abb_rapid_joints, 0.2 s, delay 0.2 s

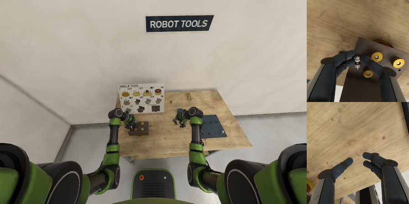R joints 9 3 101 38 -92 110, 502 -218 78, 0 0 -100, -40 -92 0, 23, tips 0 -20 146, 12 20 147, -12 20 147. L joints 5 2 101 39 -93 105, 490 188 69, 0 1 -100, 26 -97 -1, 15, tips 0 17 145, 12 -15 147, -12 -16 147. Torso joints 708. Base. Head 0 52. Camera 109 0 887, 62 0 -79, 0 -100 0
T_ROB_R: MoveAbsJ [9.0,2.7,101.1,38.5,-91.6,109.7], vmax, fine, tool0;
T_ROB_R: g_MoveTo 22.8;
T_ROB_R: Set_thumb [0.0,-20.4,145.8];
T_ROB_R: Set_index [11.5,19.5,146.5];
T_ROB_R: Set_middle [-11.5,19.6,146.6];
T_ROB_L: MoveAbsJ [5.0,1.6,101.0,38.9,-93.1,105.5], vmax, fine, tool0;
T_ROB_L: g_MoveTo 15.0;
T_ROB_L: Set_thumb [0.0,16.5,145.4];
T_ROB_L: Set_index [11.5,-15.5,146.9];
T_ROB_L: Set_middle [-11.5,-15.7,146.8];
Set_torso [707.5];
Set_base [0.0,0.0,0.0];
Set_head [0.0,51.6];

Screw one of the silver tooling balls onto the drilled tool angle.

T_ROB_R: g_MoveTo 22.6;
T_ROB_R: Set_index [11.5,19.8,146.5];
T_ROB_R: Set_middle [-11.5,19.7,146.5];
T_ROB_L: MoveAbsJ [5.0,2.0,100.1,40.2,-97.2,100.0], vmax, fine, tool0;
T_ROB_L: Set_thumb [0.0,16.2,145.3];
T_ROB_L: Set_index [11.5,-16.0,146.9];
T_ROB_L: Set_middle [-11.5,-15.3,146.7];
Set_base [0.2,-0.1,0.0];
